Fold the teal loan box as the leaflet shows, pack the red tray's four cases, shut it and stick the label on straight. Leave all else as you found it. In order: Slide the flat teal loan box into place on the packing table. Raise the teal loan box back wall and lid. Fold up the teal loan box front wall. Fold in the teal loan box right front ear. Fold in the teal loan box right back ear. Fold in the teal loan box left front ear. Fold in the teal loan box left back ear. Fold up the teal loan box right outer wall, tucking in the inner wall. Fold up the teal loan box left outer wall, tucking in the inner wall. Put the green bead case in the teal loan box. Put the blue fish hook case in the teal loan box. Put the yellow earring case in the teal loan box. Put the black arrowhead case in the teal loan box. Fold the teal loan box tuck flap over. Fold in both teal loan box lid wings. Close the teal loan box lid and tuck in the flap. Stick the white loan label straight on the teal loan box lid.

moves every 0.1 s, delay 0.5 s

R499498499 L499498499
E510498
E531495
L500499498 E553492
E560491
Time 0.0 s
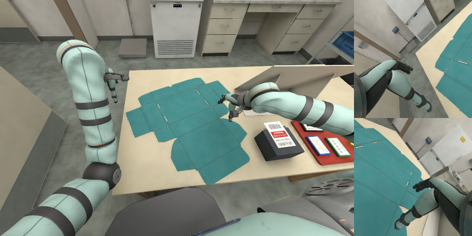C556 R558614337500600500475500597080t513490603i518589604m503589605e626562273 L448590340500600500525500403081t513510603i518411604m503410605e453600268 E485547

E546493
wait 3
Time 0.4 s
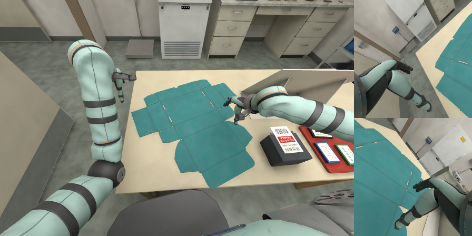C555 R569614330500600500485500599080t513490603i518589604m503589605e630562259 L460590345500600500515500401081t513510603i518411604m503410605e458600273 E491546

hold
hold
hold
hold
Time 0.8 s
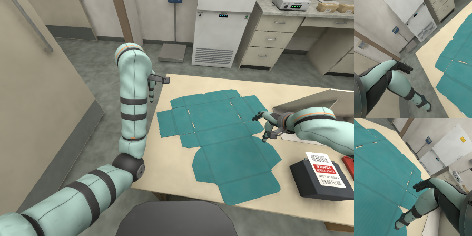C554 R584614318500600500501500600080t513490603i518589604m503589605e633562239 L479591349500600500499500400081t513510603i518411604m503410605e465601279 E500545

Le493500503
Le485501506
hold
Le492500503
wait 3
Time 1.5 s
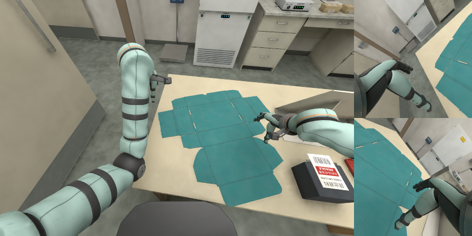C554 R584614318500600500501500600080t513490603i518589604m503589605e633562238 L479591349500600500499500400081t513510603i518411604m503410605e462601280 E500545

hold
B499504496
B498510489
B498517482
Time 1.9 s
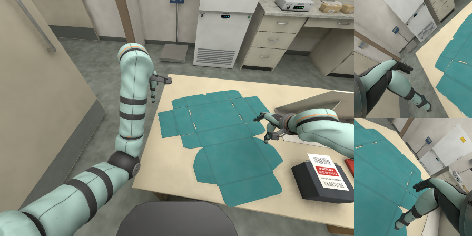C554 R584614318500600500501500600080t513490603i518589604m503589605e633562238 L479591349500600500499500400081t513510603i518411604m503410605e461601280 E500545

R497497498 B497523476
B496529470
B495535463
B494540457
B494545452
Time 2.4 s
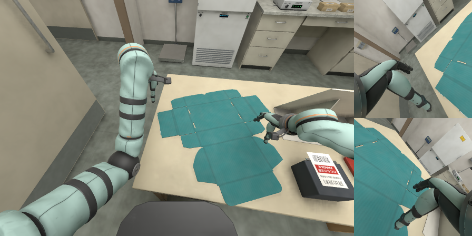C554 R584615318500600500501500600080t513490603i518589604m503589605e631562237 L479591349500600500499500400081t513510603i518411604m503410605e459601280 E500545

B494550448
L498499500 B494555443
B493559439
B493562435
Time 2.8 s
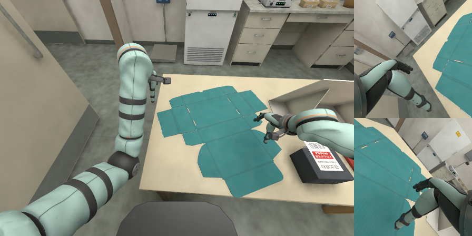C554 R584615318500600500501500600080t513490603i518589604m503589605e631562235 L479591349500600500499500400081t513510603i518411604m503410605e459601280 E500545

B493564432
B493567429
B493569428
B493570427
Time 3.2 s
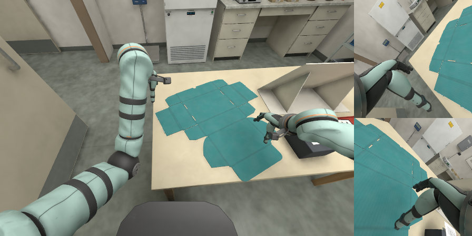C554 R584615318500600500501500600080t513490603i518589604m503589605e630563235 L479591350500600500499500400081t513510603i518411604m503410605e458601281 E500545

B493571426
B493570426
B492570426
B492569428
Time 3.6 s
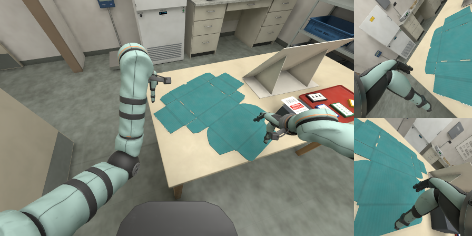C554 R584614318500600500501500600080t513490603i518589604m503589605e629563234 L479591350500600500499500400081t513510603i518411604m503410605e458601282 E500545

B493567430
B494564432
B494561435
B493559439
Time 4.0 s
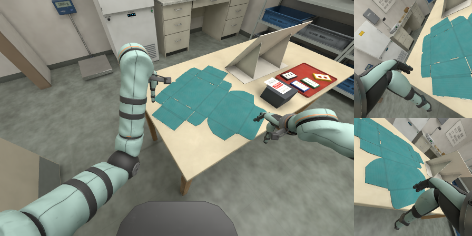C554 R584614318500600500501500600080t513490603i518589604m503589605e630563234 L479591350500600500499500400081t513510603i518411604m503410605e459601282 E500545

B493554443
B494550447
B495545453
B495540458
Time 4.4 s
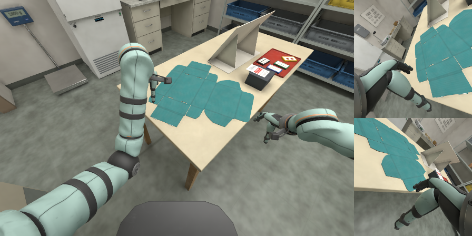C554 R585614318500600500501500600080t513490603i518589604m503589605e631563235 L479591350500600500499500400081t513510603i518411604m503410605e459601282 E500545

B495534464
B496529470
B497523476
B498516483
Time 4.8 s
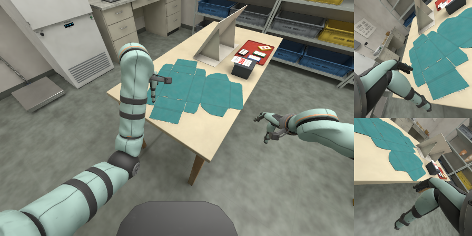C554 R585614318500600500501500600080t513490603i518589604m503589605e632563236 L479591350500600500499500400081t513510603i518411604m503410605e460601282 E500545

B498510489
hold
B500502498
B500505496
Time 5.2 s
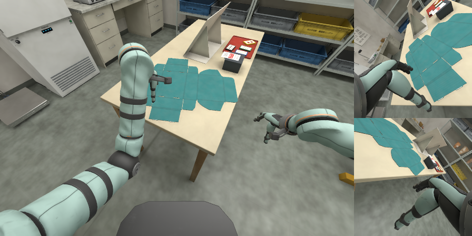C554 R585614318500600500501500600080t513490603i518589604m503589605e633562237 L480591350500600500499500400081t513510603i518411604m503410605e461601281 E500545

B500509493
B500512490
B500516487
B500520484
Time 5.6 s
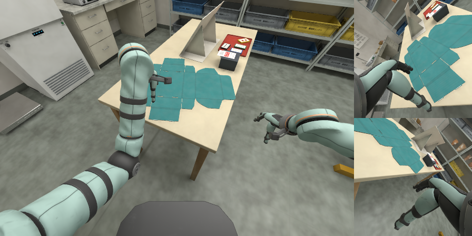C554 R585614318500600500501500600080t513490603i518589604m503589605e633562238 L479591350500600500499500400081t513510603i518411604m503410605e461601281 E500545

B500524481
B500527478
B500530475
B500533473
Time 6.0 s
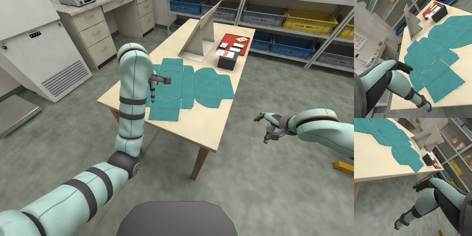C554 R584614318500600500501500600080t513490603i518589604m503589605e632562237 L479591350500600500499500400081t513510603i518411604m503410605e459601281 E500545

B500537470
B500540468
B500543465
B500546462
